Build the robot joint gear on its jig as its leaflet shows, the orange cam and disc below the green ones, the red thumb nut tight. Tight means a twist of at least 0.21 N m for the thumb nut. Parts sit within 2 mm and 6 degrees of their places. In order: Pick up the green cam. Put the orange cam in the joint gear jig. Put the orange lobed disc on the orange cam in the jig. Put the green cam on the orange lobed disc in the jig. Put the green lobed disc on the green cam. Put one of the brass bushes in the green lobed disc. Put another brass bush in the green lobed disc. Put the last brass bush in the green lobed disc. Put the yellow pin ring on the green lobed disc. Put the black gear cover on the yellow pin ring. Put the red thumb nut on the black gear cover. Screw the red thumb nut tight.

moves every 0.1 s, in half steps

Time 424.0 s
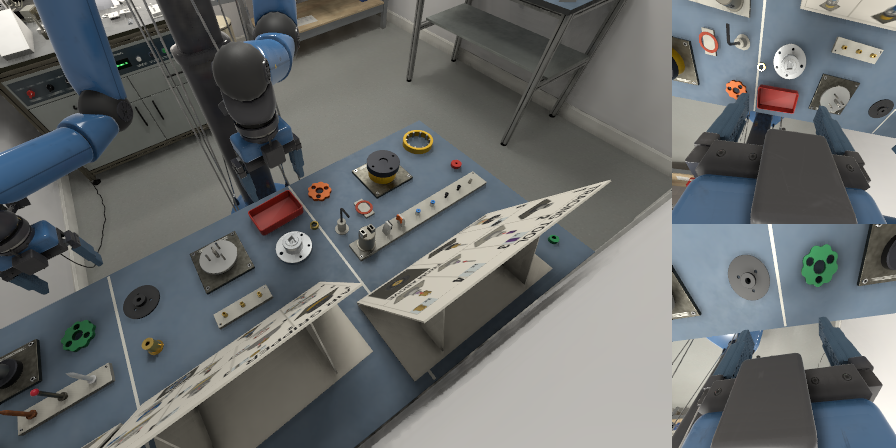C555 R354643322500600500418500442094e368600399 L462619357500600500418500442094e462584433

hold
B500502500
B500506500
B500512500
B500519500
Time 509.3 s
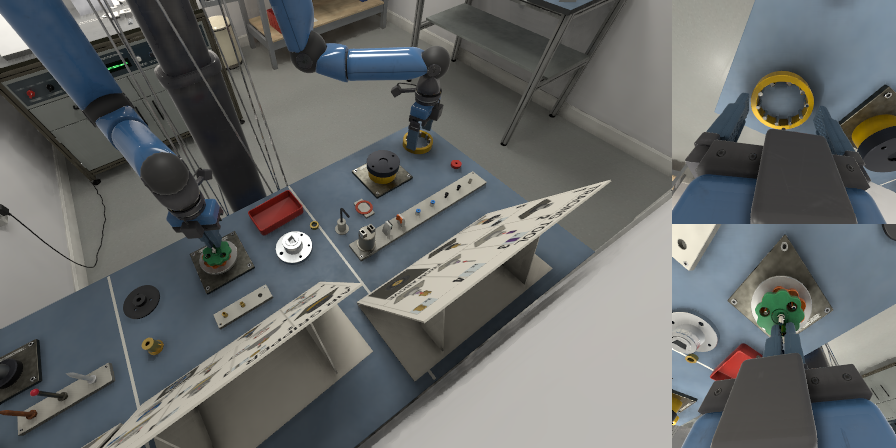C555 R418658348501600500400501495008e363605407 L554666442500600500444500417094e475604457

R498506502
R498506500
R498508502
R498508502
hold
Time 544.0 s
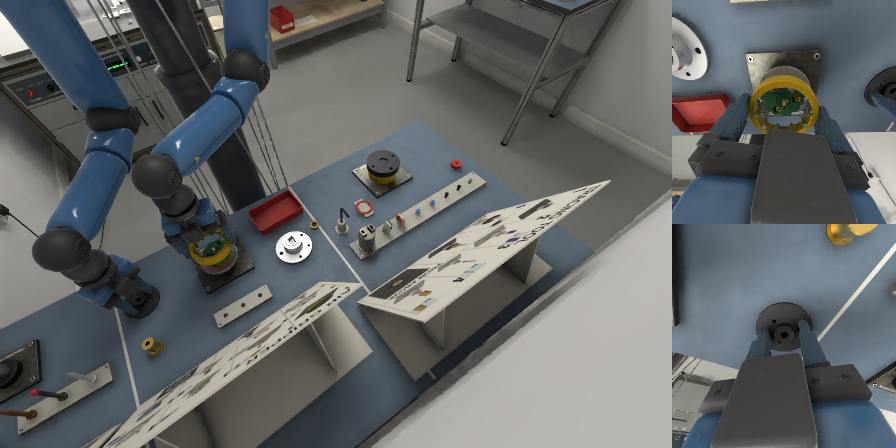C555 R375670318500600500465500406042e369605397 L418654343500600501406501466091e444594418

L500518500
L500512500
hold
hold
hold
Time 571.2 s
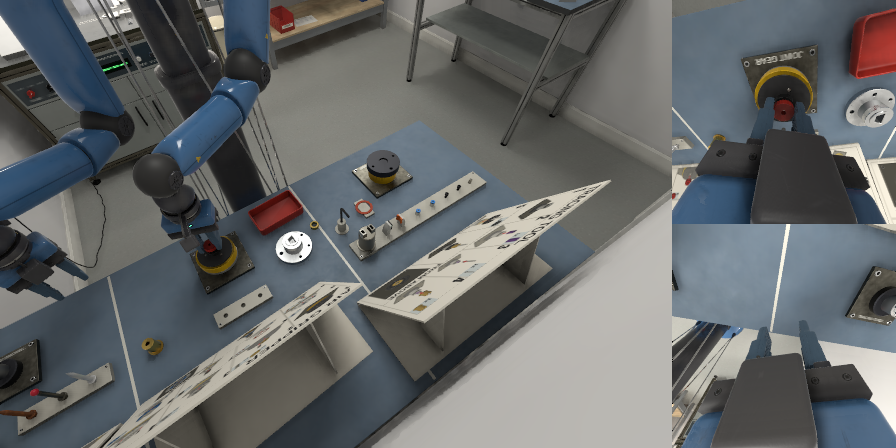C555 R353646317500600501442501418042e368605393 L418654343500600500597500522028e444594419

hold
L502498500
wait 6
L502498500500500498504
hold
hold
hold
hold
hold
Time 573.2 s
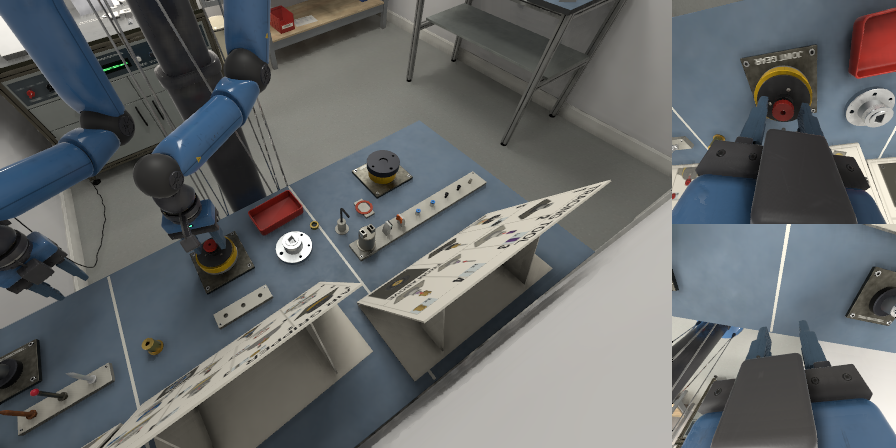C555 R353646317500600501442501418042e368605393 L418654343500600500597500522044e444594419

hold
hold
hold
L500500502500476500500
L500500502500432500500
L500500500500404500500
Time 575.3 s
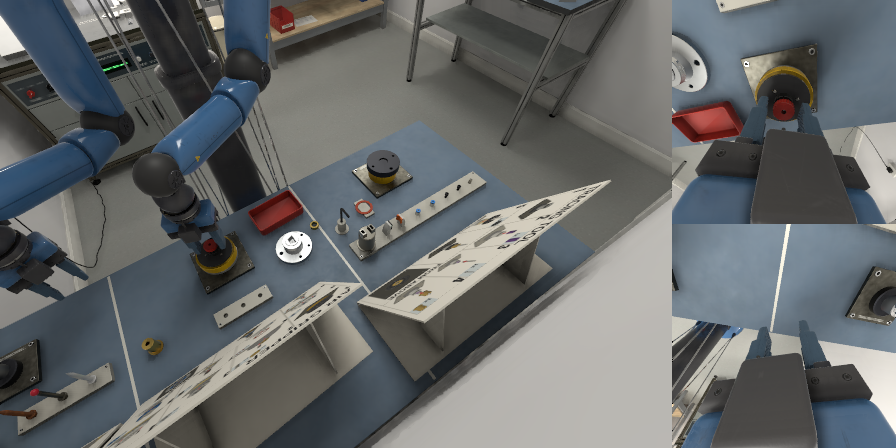C555 R353646317500600501442501418042e368605393 L418654343500600499403500478044e444594419

hold
hold
hold
L500500500500500500494
hold
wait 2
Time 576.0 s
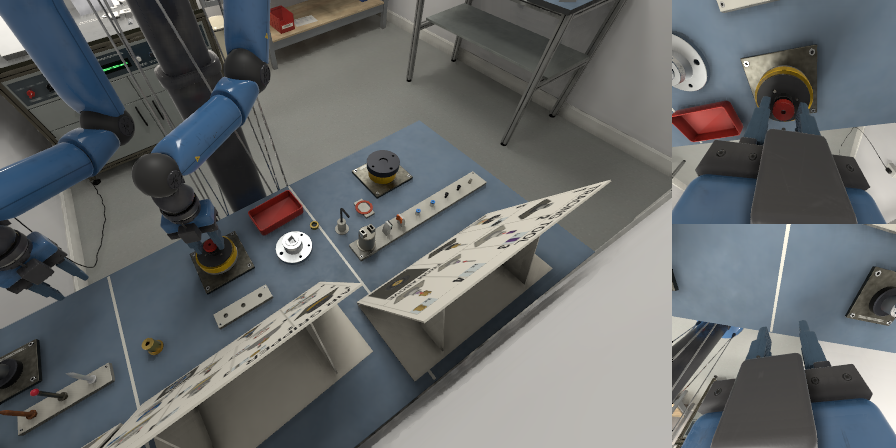C555 R353646317500600501442501418042e368605393 L418654343500600499403500478038e444594419

L500498500500500500494
hold
L500500500500500500494
hold
L500500502500500500494
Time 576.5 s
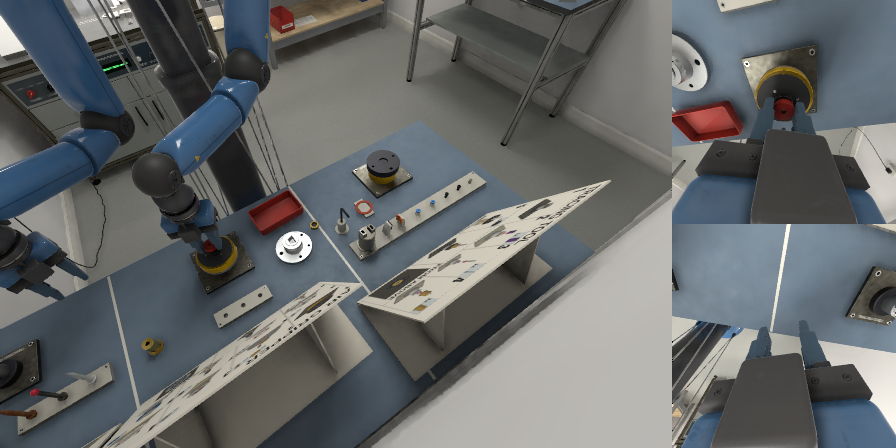C555 R353646317500600501442501418042e368605393 L418654343500600499403500478029e444594419

hold
hold
hold
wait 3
L500500500500502500500
L500500500500514500500
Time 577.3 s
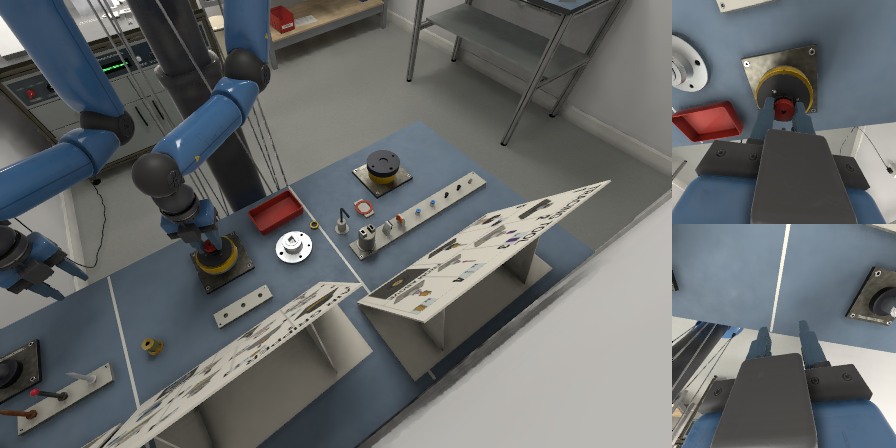C555 R353646317500600501442501418042e368605393 L418654343501600499402500480029e444594419

L500500500500526500500
L500500500500530500500
L500500502500530500500
L500500500500530500500
L500500500500530500500
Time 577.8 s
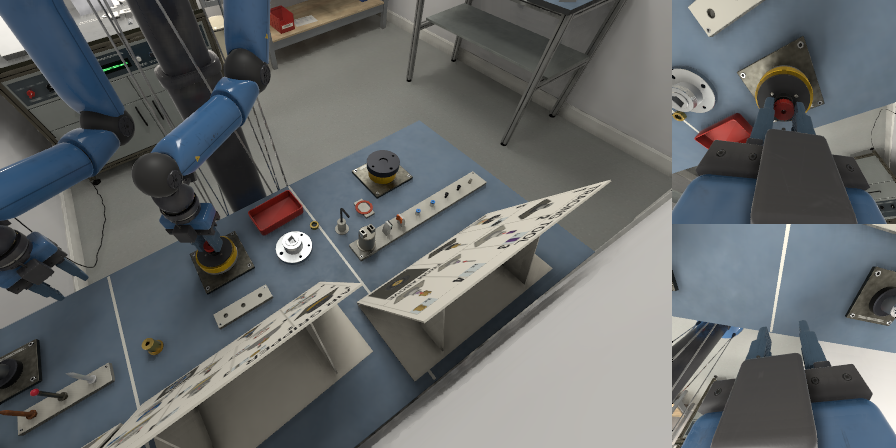C555 R353646317500600501442501418042e368605393 L418654343500600499400500508029e444594419

L500500500500530500500
L500500500500530500500
L500500500500530500500
L500500500500530500500
L500500502500530500500
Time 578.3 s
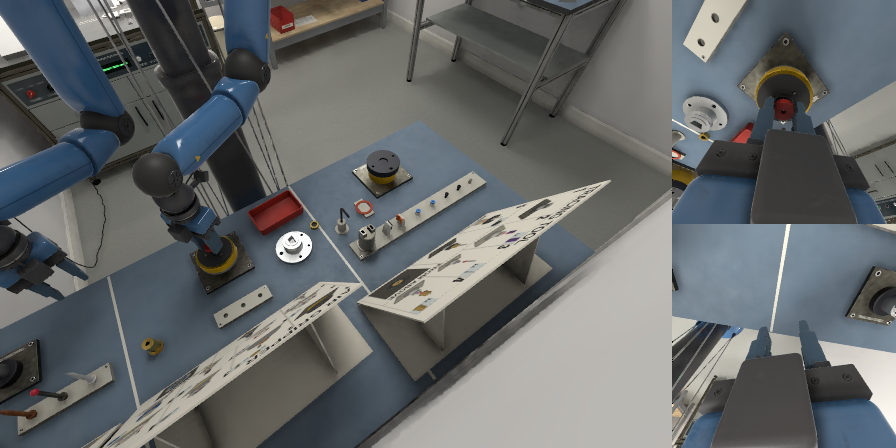C555 R353646317500600501442501418042e368605393 L418654343500600499406500534029e444594419

L500500500500530500500
L500500500500530500500
L500500500500528500500
L500500500500528500500
L500500500500530500500
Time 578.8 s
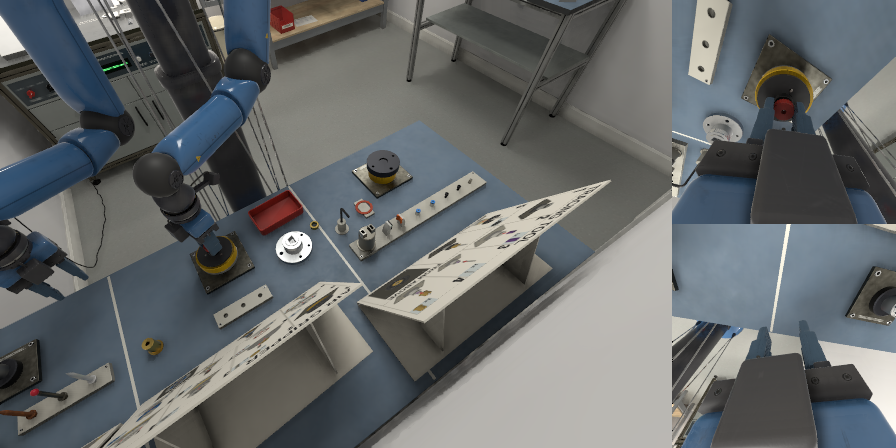C555 R353646317500600501442501418042e368605393 L418654343500600499421500562029e444594419

L500500500500530500500
L500500500500526500500
L500500500500516500500
hold
hold
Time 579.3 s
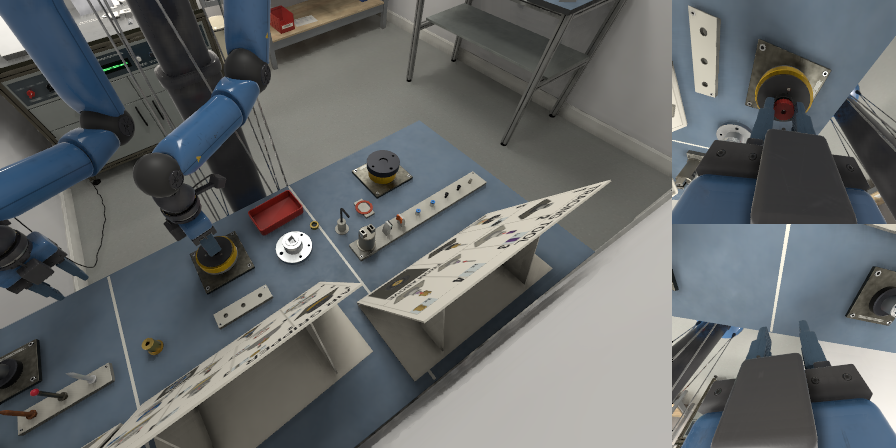C555 R353646317500600501442501418042e368605393 L418654343500600499432500573029e444594419

L500500500500506500500
L500500500500534500500
L500500500500560500500
L500500500500570498500
L500500500500572498500
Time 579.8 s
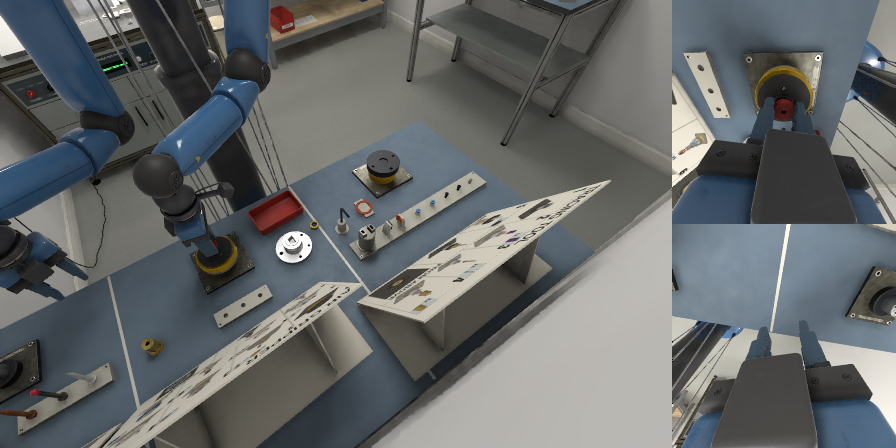C555 R353646317500600501442501418042e368605393 L418654343500600500471500596029e444594419

L500500500500572500500
L500500500500572500500
L500500500498572500500
L500500500500572500500
L500500500500572500500
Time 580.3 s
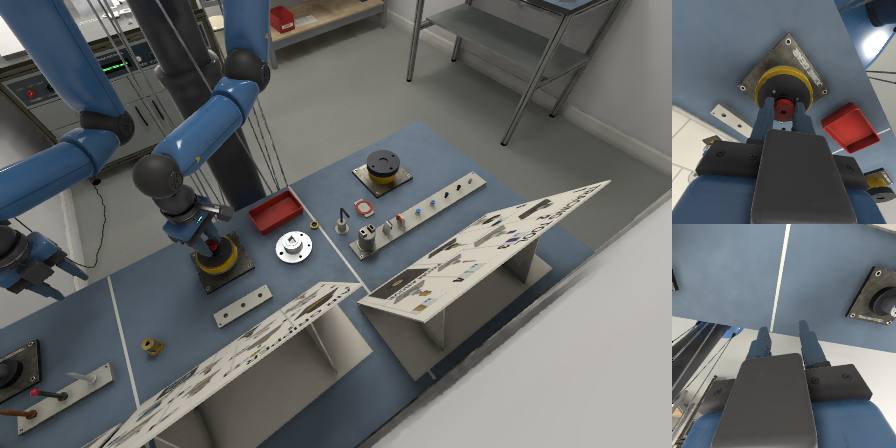C555 R353646317500600501442501418042e368605393 L418654343500600500539500592029e444594418

L500500500500572500500
L500500500500572500500
L500500500500572500500
L500500500500572500500
L500500500500572500500
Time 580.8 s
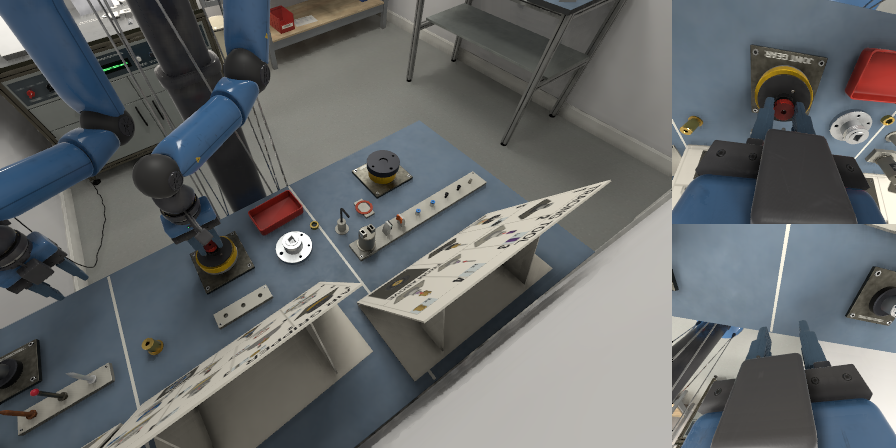C555 R353646317500600501442501418042e368605393 L418654343500600500586500551028e444594418

L500500500500566500500
L500500500500538500500
L500500500500512500500
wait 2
L500500500500500500516
hold
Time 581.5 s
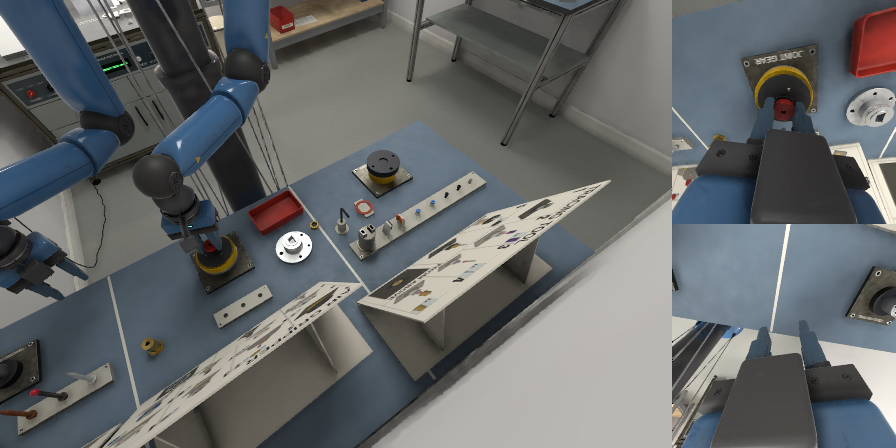C555 R353646317500600501442501418042e368605393 L418654343500600500598500522028e444594418

hold
hold
hold
hold
hold
L500498500500490500500
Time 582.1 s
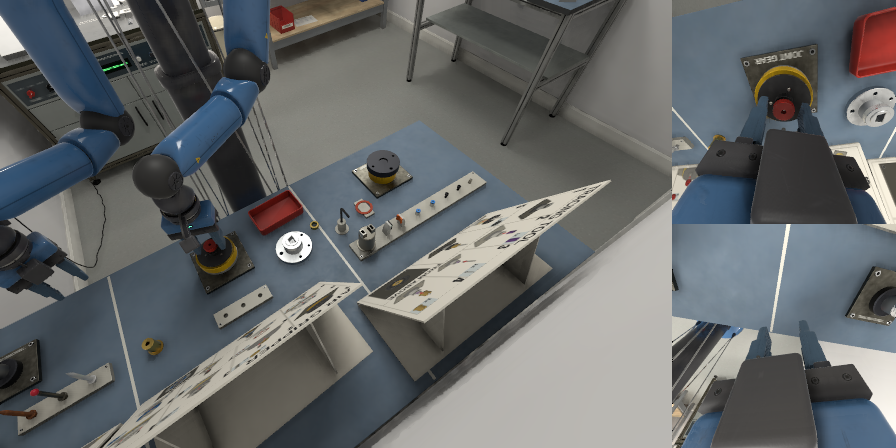C555 R353646317500600501442501418042e368605393 L418654343500600500597500523044e444594418

L500498500500450500500
L500500502500412500500
L500500502500398500500
L500500500500394500500
L500500500500394500500
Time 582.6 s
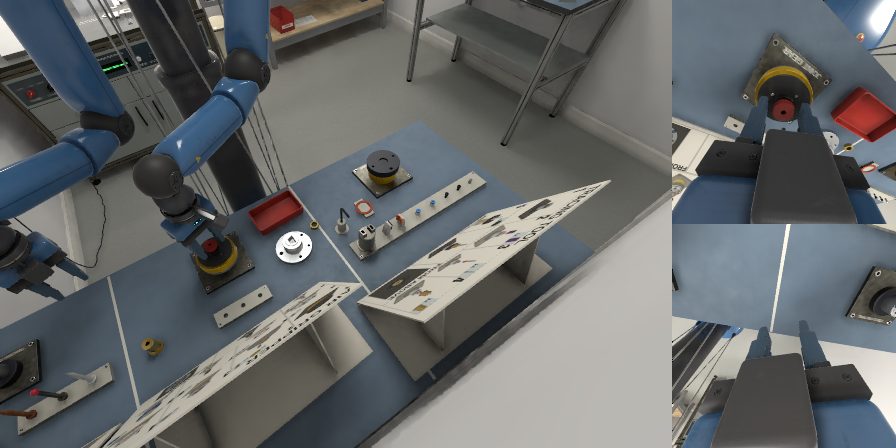C555 R353646317500600501442501418042e368605393 L418654343500600500546500589044e444594419

L500500500500394500500
L500498500500394500500
L500498500500396502500
L500500500500394502500
L500500500500394500500
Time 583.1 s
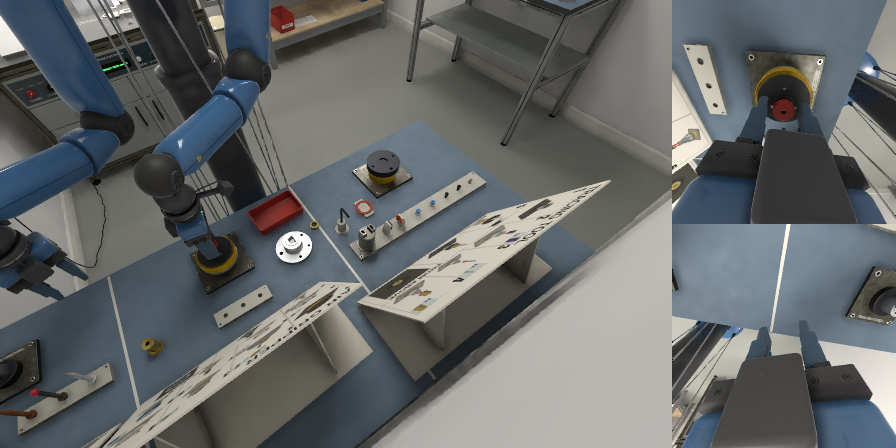C555 R353646317500600501442501418042e368605393 L418654343499600499448500585044e444594419

L500500500500394500500
L500500500500394500500
L500500502500396500500
L500498502500396500500
L500498500500396502500
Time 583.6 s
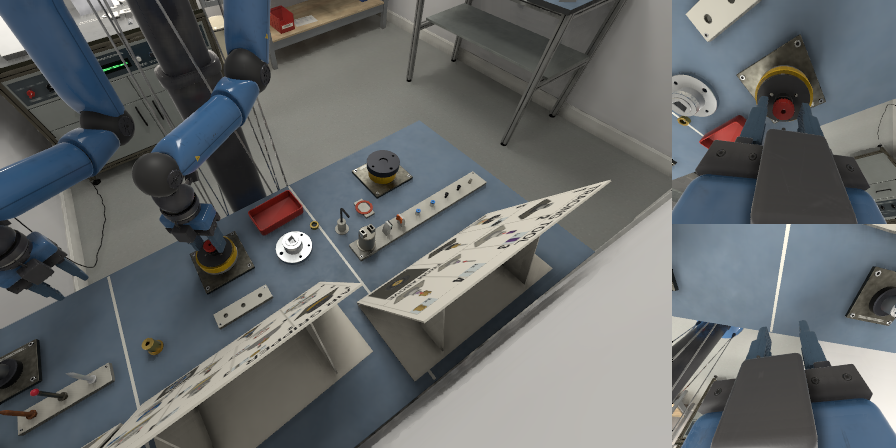C555 R353646317500600501442501418042e368605393 L418654343500600499400500501044e444594419

L500500498500426502500
L502500500500470500500
L500500500500494500500
L500500500
hold
hold
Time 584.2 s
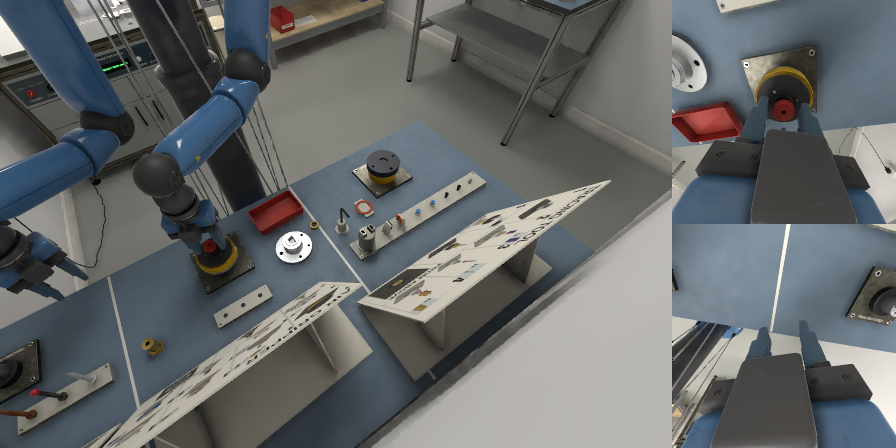C555 R353646317500600501442501418042e368605393 L418654343500600499402500478044e444594419

L500500502500500500494
hold
hold
hold
L500498500500500500494
hold
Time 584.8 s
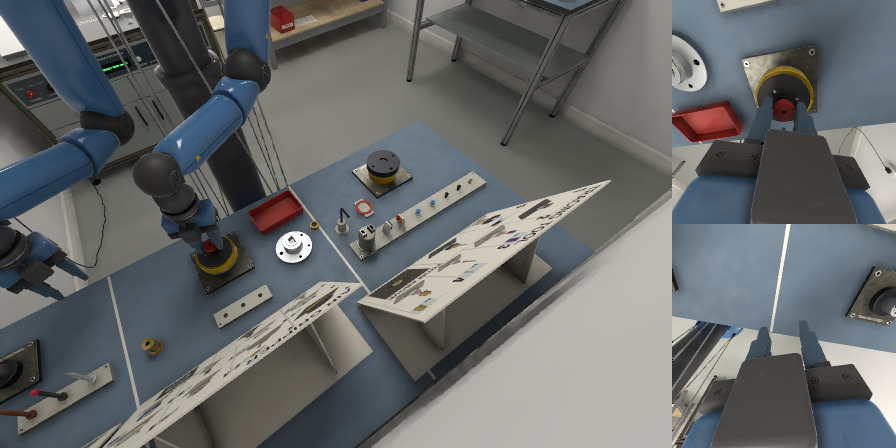C555 R353646317500600501442501418042e368605393 L418654343500600499403500478032e444594419

L500500500500500500494
L500500500
L500500500500500500494
hold
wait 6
L500500500500510500500
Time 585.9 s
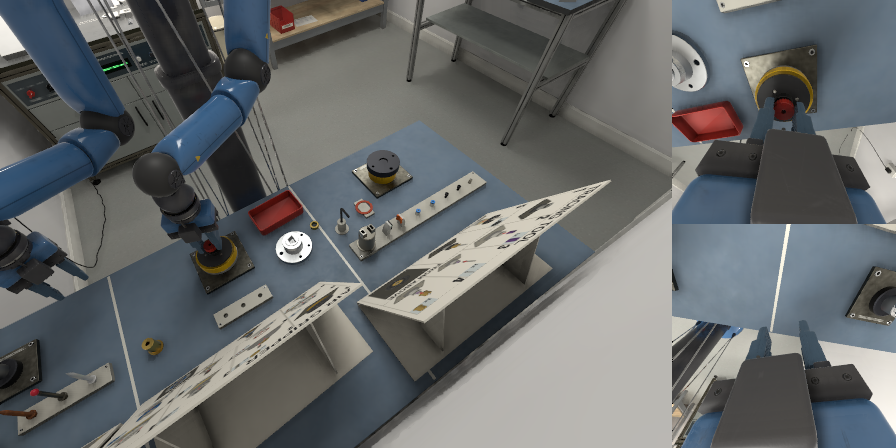C555 R353646317500600501442501418042e368605393 L418654343500600499402500478028e444594419

L500500500500540500500
L500500500500566500500
L500500500500576500500
L500500500500578498500
L500500500500578498500
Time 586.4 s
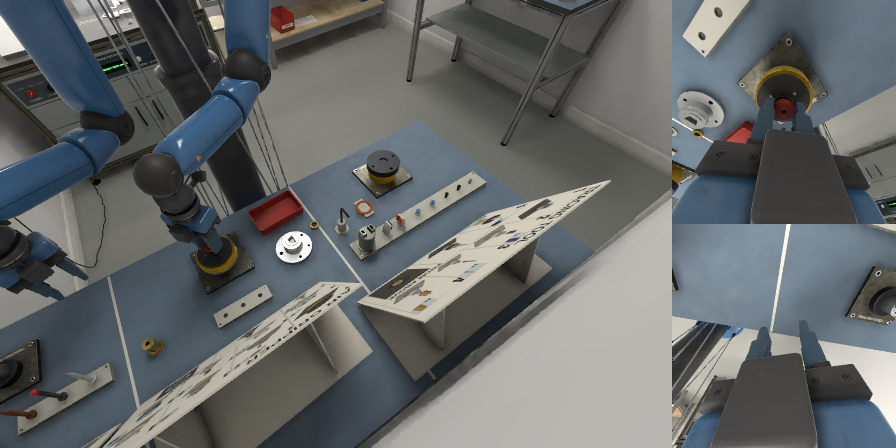C555 R353646317500600501442501418042e368605393 L418654343500600499406500535029e444594419

L500500500500578500500
L500500500500578500500
L500500500500576500500
L500500500500576500500
L500500500498578500500
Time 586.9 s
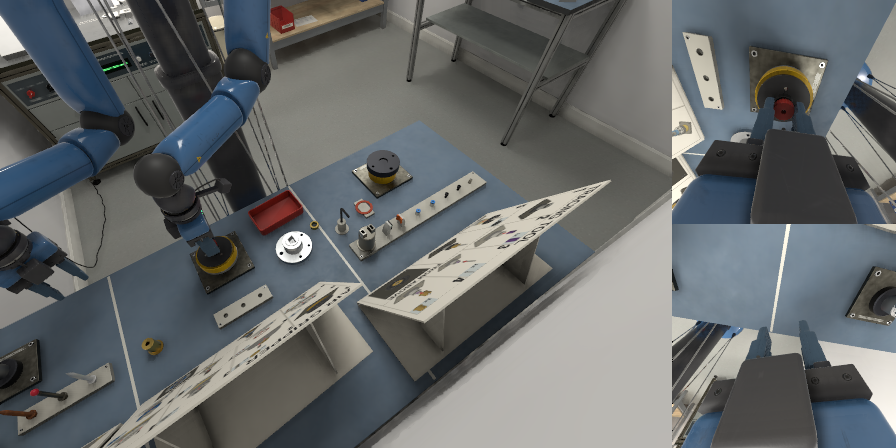C555 R353646317500600501442501418042e368605393 L418654343499600500455500589028e444594419

L500500500498578500500
L500500500500576498500
L500500500500576498500
L500500500500578500500
L500500500500578500500
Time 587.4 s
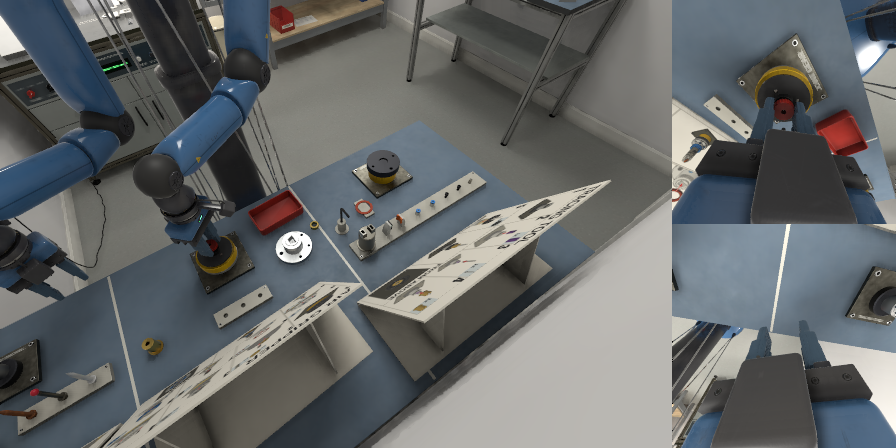C555 R353646317500600501442501418042e368605393 L418654343500600500521500598029e444594418

L500500500500578500500
L500500500500578500500
L500500500500576500500
L500500500500576500500
L500500500500578500500
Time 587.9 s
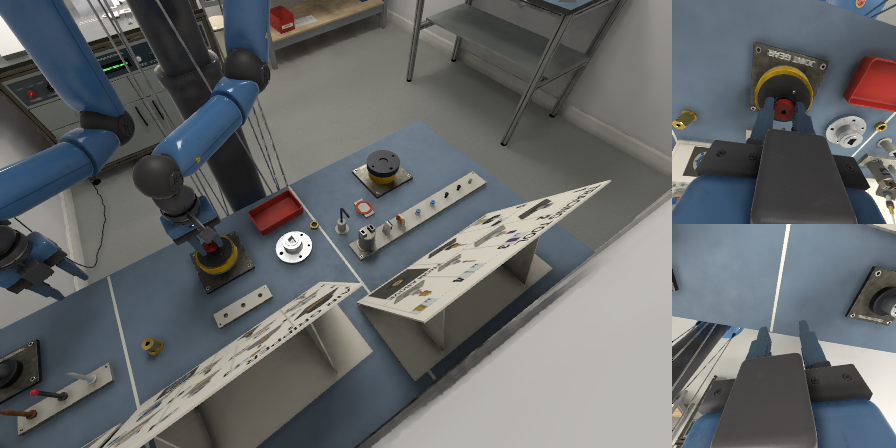C555 R353646317500600501442501418042e368605393 L418654343500600500582500558028e444594418

L500500500500568500500
L500500500500538500500
hold
hold
L500500500500500500516
hold
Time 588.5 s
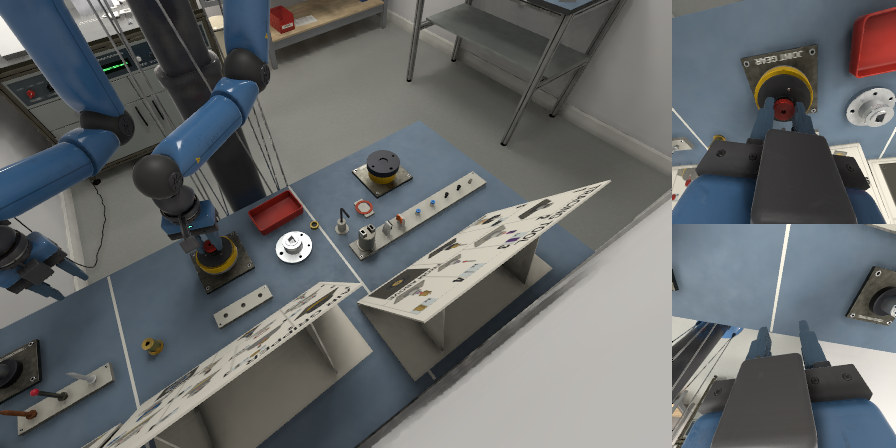C555 R353646317500600501442501418042e368605393 L418654343500600500598500522028e444594418

hold
hold
hold
hold
L500498500500486500500
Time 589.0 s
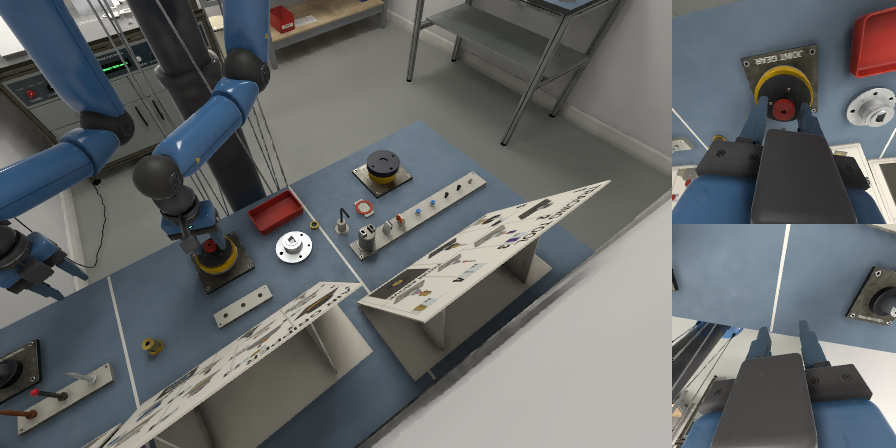C555 R353646317500600501442501418042e368605393 L418654343500600500597500523044e444594418

L500498500500446500500
L500500502500410500500
L500500502500396500500
L500500500500394500500
L500500500500394500500
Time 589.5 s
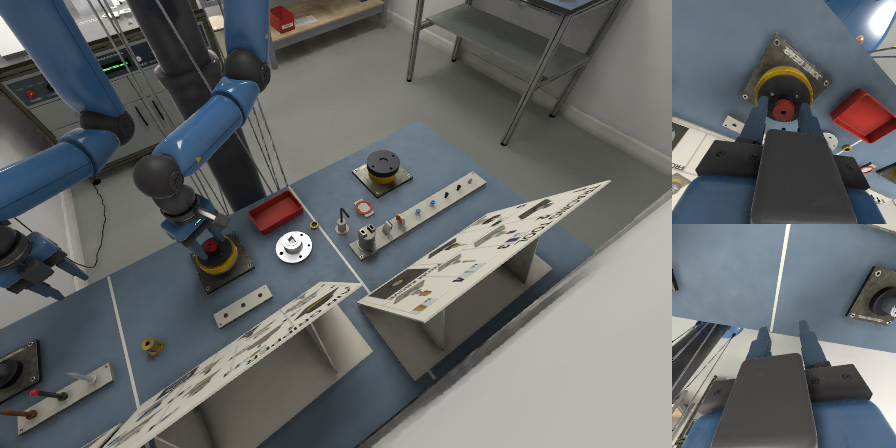C555 R353646317500600501442501418042e368605393 L418654343499600500544500590044e444594418

L500500500500394500500
L500498500500394500500
L500498500500394502500
L500500500500394502500
L500500500500396500500
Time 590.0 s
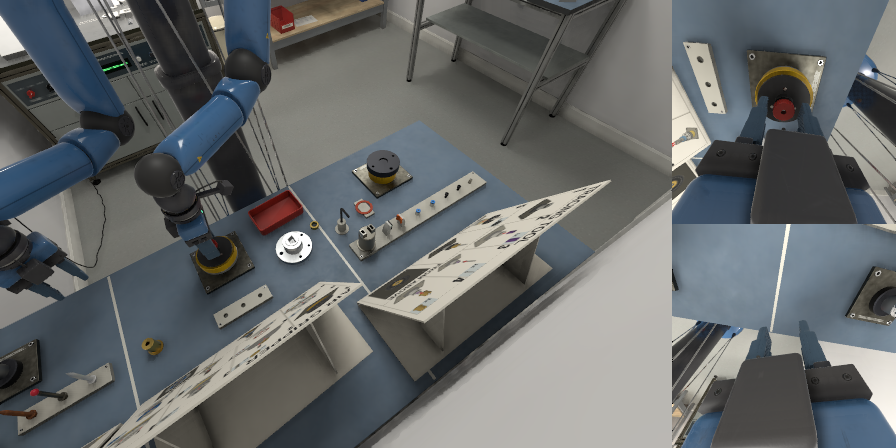C555 R353646317500600501442501418042e368605393 L418654343499600499446500584044e444594419

L500500500500396500500
L500500500500394500500
L500500500500394500500
L500498500500394500500
L500498500500398502500
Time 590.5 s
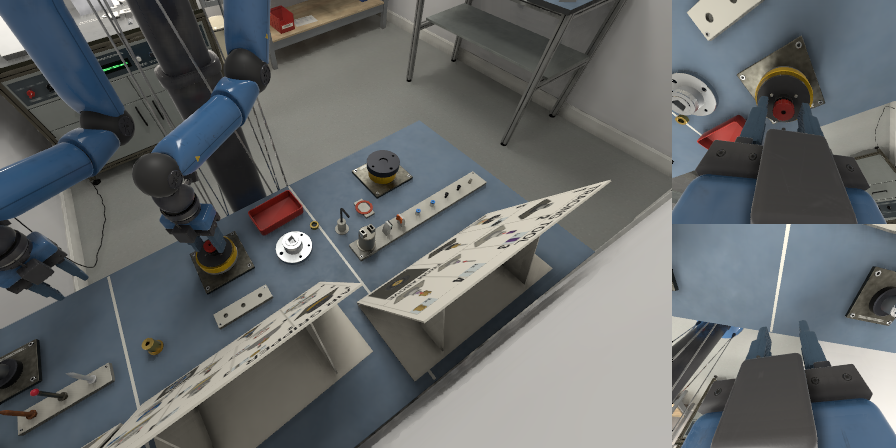C555 R353646317500600501442501418042e368605393 L418654343500600499400500499044e444594419

L500500500500430502500
L500500502
L500500502500496500500
hold
hold
L500498500500500500494
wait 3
L500500500
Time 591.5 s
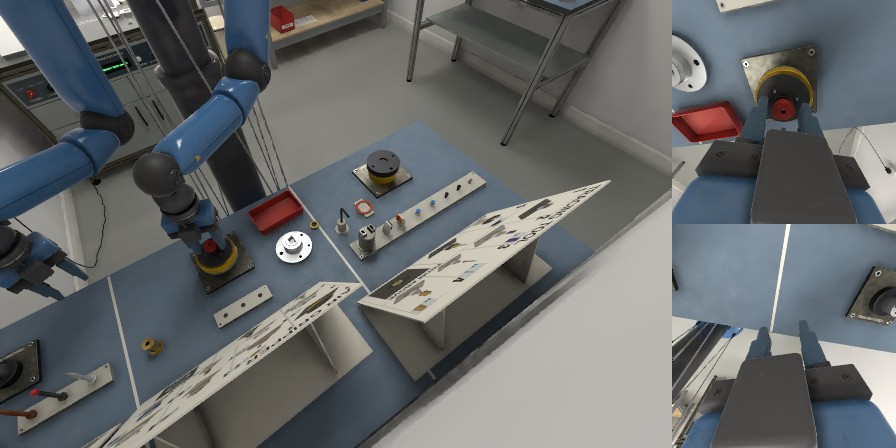C555 R353646317500600501442501418042e368605393 L418654343500600498402500478044e444594419

hold
hold
L500500500500500500494
hold
L500498500500500500494
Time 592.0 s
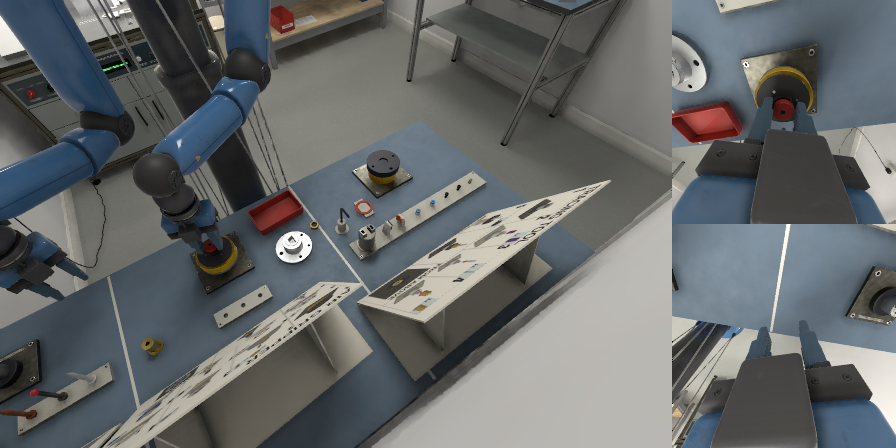C555 R353646317500600501442501418042e368605393 L418654343500600499402500478032e444594419

hold
L500498500500500500494
hold
hold
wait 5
L500498500500512500500
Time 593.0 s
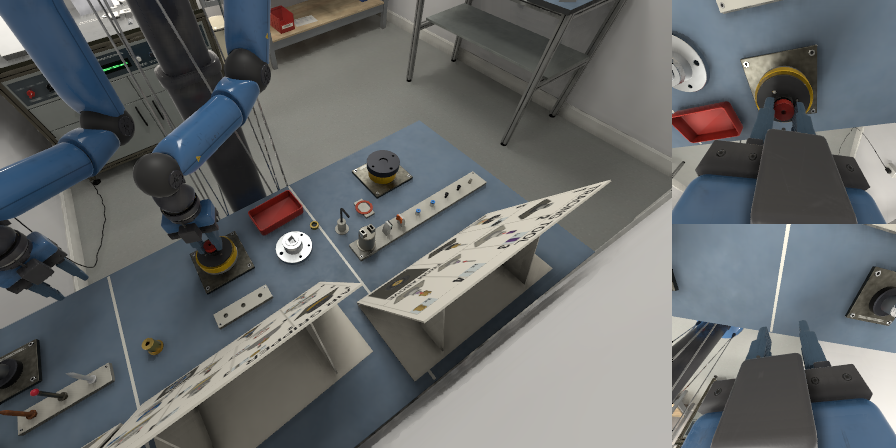C555 R353646317500600501442501418042e368605393 L418654343500600499402500478028e444594419

L500498500500544500500
L500498500500568500500
L500498500500576498500
L500498500500578498500
L500498500500578500500
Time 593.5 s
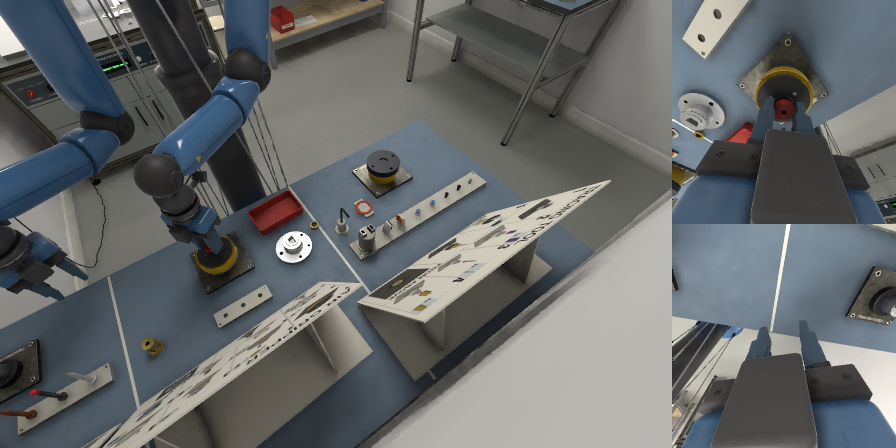C555 R353646317500600501442501418042e368605393 L418654343500600499407500537029e444594419

L500498500500576500500
L500498500500578500500
L500498500500578500500
L500498500500576500500
L500498500498578500500
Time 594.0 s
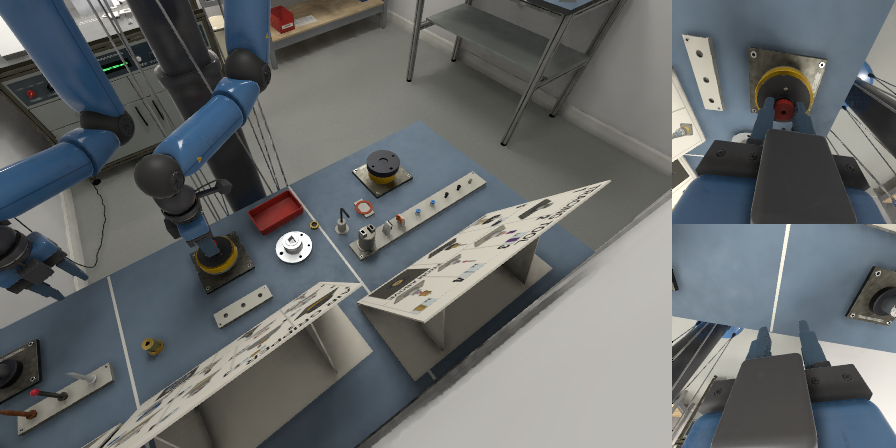C555 R353646317500600501442501418042e368605393 L418654343499600500456500590028e444594419

L500498500498578500500
L500498500500576500500
L500498500500578498500
L500498500498578500500
L500498500500576500500
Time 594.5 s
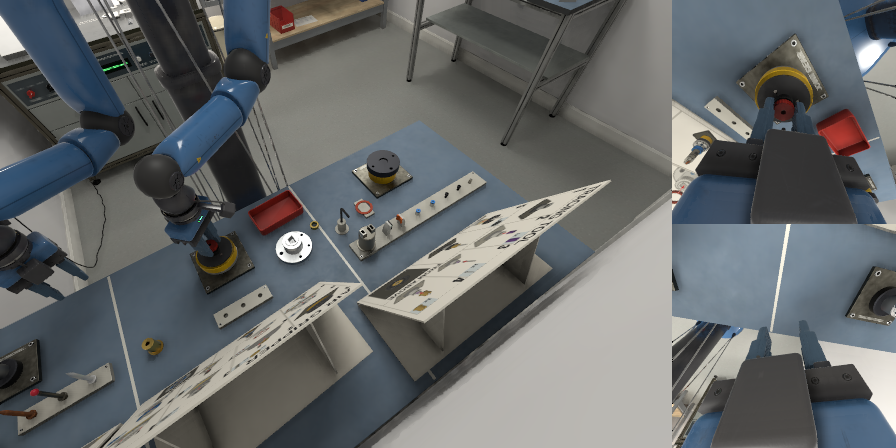C555 R353646317500600501442501418042e368605393 L418654343499600500529500596029e444594419

L500498500500578500500
L500500500498578500500
L500500500498578500500
L500500500500576500500
L500500500500576500500
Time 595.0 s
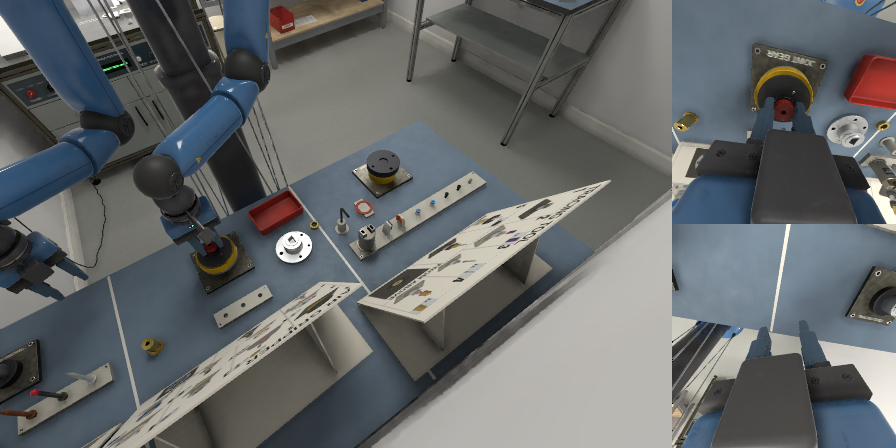C555 R353646317500600501442501418042e368605393 L418654343499600500587500550028e444594418

L500500500500564500500
L500498500500536500500
hold
hold
L500500500500500500516
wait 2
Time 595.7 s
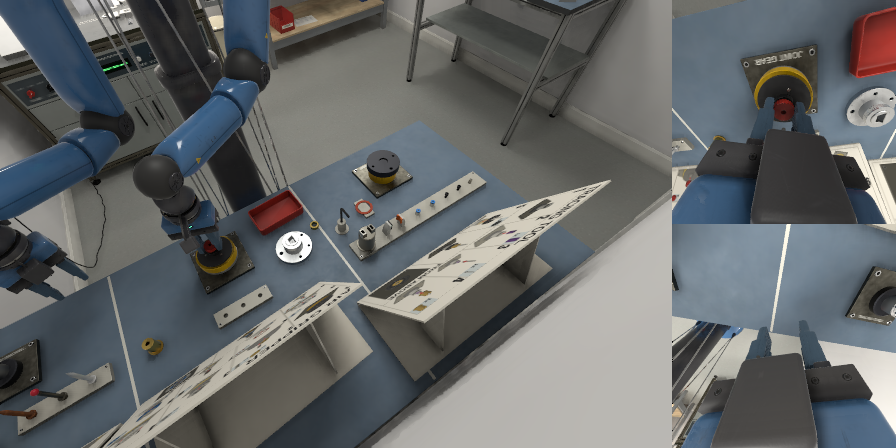C555 R353646317500600501442501418042e368605393 L418654343499600501598500521028e444594418

hold
hold
hold
hold
L500498502500484500500
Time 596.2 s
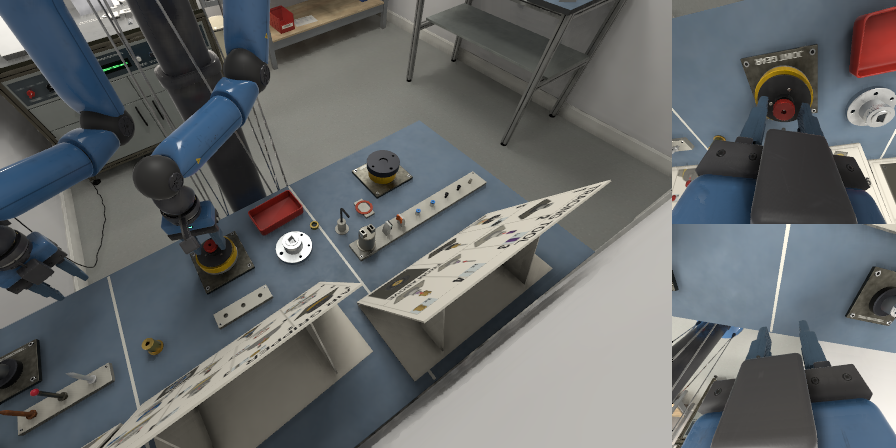C555 R353646317500600501442501418042e368605393 L418654343499600501598500522044e444594418

L500498502500442500500
L500500502500406500500
L500500500500396500500
L500500498500394500500
L500500498500394500500
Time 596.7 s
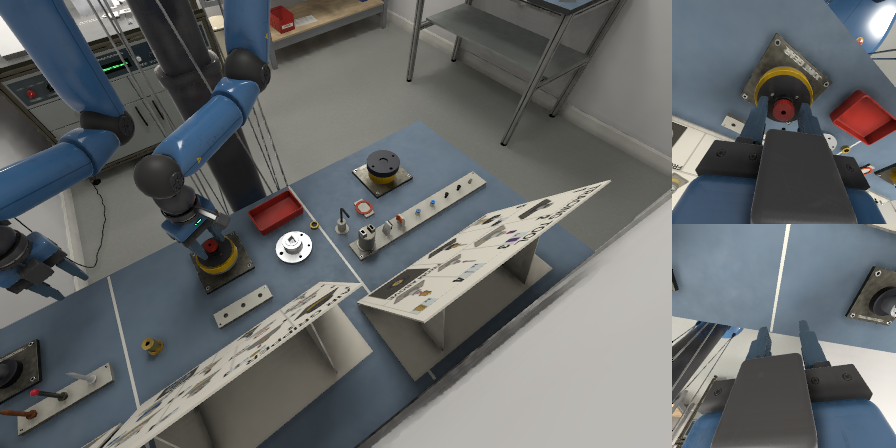C555 R353646317500600501442501418042e368605393 L418654343499600500543500590044e444594419

L500498500500394500500
L500498500500394500500
L500500500500396502500
L500500500500394502500
L500500502500394500500
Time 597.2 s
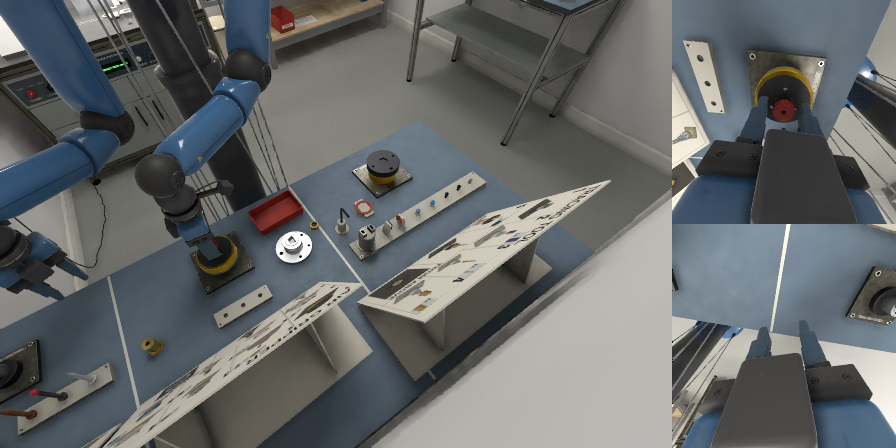C555 R353646317500600501442501418042e368605393 L418654343499600499445501584044e444594419

L500500502500394500500
L500500500500394500500
L500498500500394500500
L502498500500396500500
L502500500500400502500
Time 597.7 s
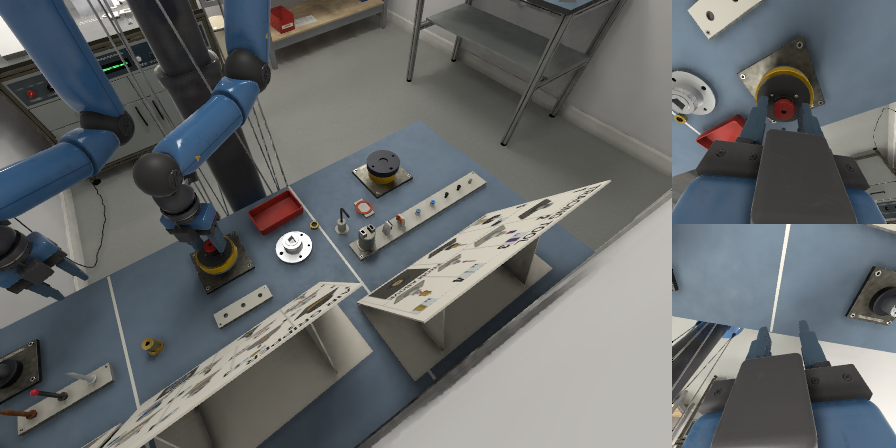C555 R353646317500600501442501418042e368605393 L418654343501600498400501498044e444594419

L500500500500434502500
hold
hold
L500500500500500500500
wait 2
L500498500500500500494
hold
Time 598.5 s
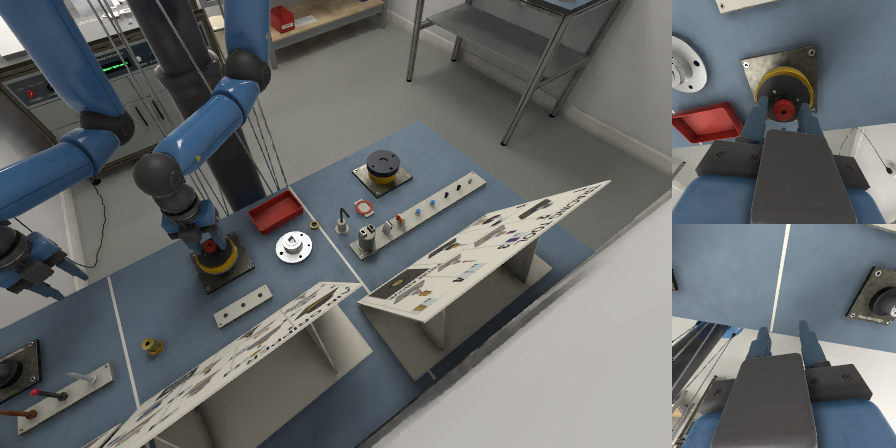C555 R353646317500600501442501418042e368605393 L418654343500600498402500478044e444594419

hold
L500500500
L500500500500500500494
hold
L500500500500500500494
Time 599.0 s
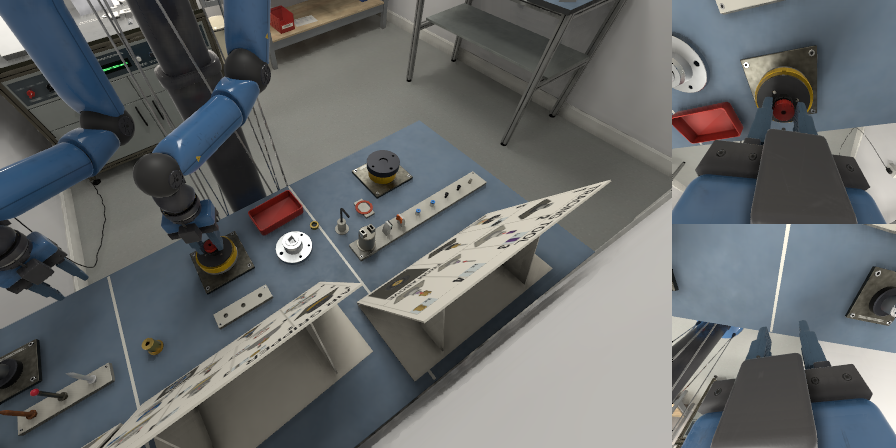C555 R353646317500600501442501418042e368605393 L418654343500600498402500478029e444594419

hold
L500500500500500500494
hold
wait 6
L500500500500516500500
L500500500500546498500
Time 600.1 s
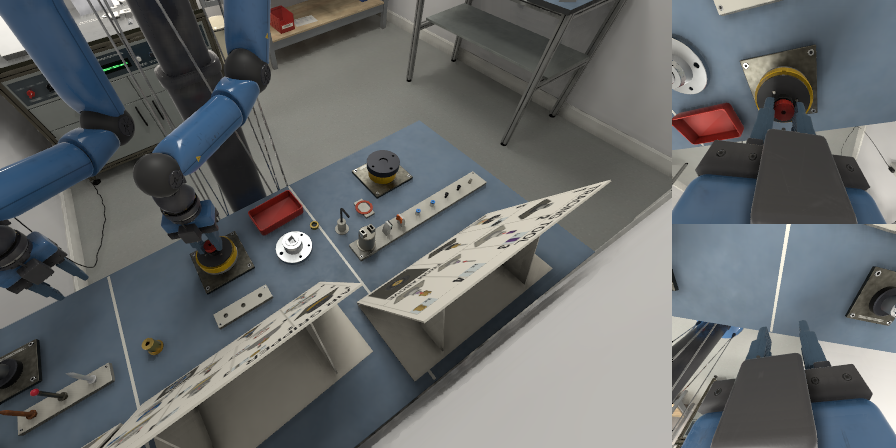C555 R353646317500600501442501418042e368605393 L418654343500600498401500483028e444594419

L500500500500570498500
L500500500500578500500
L500500500500576500500
L500500500500576500500
L500500500500578500500
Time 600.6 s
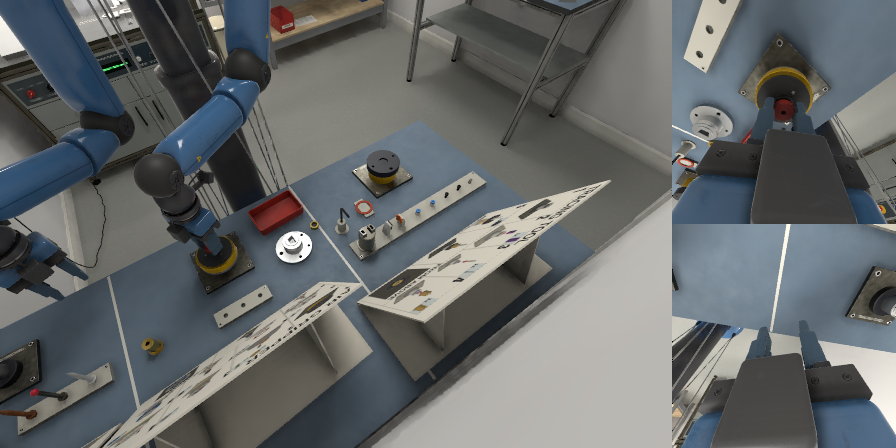C555 R353646317500600501442501418042e368605393 L418654343499600499414500551028e444594419

L500500500500578500500
L500500500500576498500
L500500500500578498500
L500500500500578500500
L500500500498576500500
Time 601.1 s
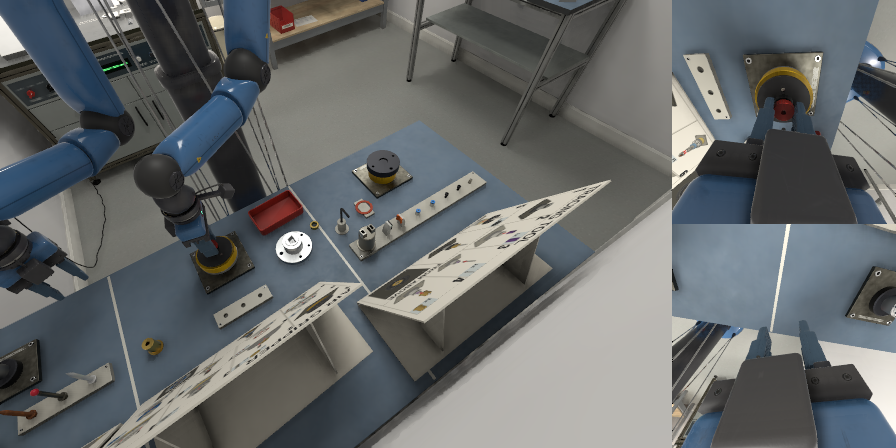C555 R353646317500600501442501418042e368605393 L418654343499600500472500596028e444594419

L500500500498578500500
L500500500500578500500
L500500500500578500500
L500500500500578500500
L500500500500576500500
